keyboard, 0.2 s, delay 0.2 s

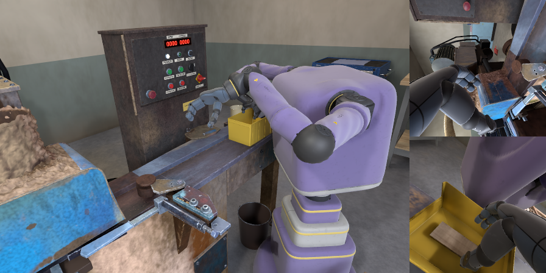R 219 478 1292, -3 98 22, 73 17 -66, 63, tips 16 1 106, 26 79 107, 7 79 107. L -28 290 753, -51 66 -55, 79 12 -60, 66, tips 17 1 106, 26 -81 107, 7 -81 107. Camera 1496, -2 42 91, 100 5 0

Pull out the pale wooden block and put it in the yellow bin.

R> a9 r13 s9
